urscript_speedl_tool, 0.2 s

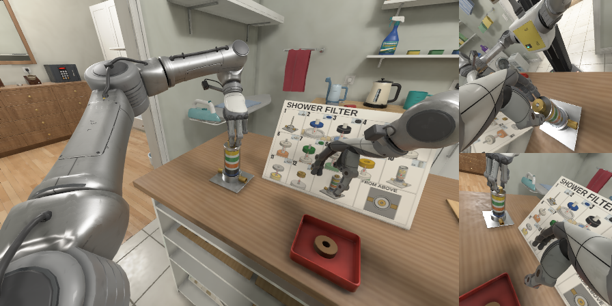R 251 280 374, -26 97 -2, -8 -1 100, 68, tips 12 9 134, 26 92 136, 7 93 136, -11 43 71. L 9 241 546, 0 100 0, -23 0 97, 38, tips 14 -24 135, 25 -78 135, 7 -78 135, -11 -44 71. Head 35 28. Camera 1284, 0 47 88, 100 0 0

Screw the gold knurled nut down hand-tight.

speedl(in_tool([0.000, 0.000, 0.000, 0.00, 0.00, 0.00]), a=5) # right
rq_move(89) # right
set_thumb([0.000, 0.000, 0.000]) # right
set_index([0.000, 0.000, 0.000]) # right
set_middle([0.000, 0.000, 0.000]) # right
set_ring([0.000, 0.000, 0.000]) # right
speedl(in_tool([0.002, 0.000, 0.002, -0.04, 0.00, -1.57]), a=5) # left
rq_move(162) # left
set_thumb([0.000, 0.000, 0.000]) # left
set_index([0.000, 0.000, 0.000]) # left
set_middle([0.000, 0.000, 0.000]) # left
set_ring([0.000, 0.000, 0.000]) # left
set_head([0.00, 0.00])
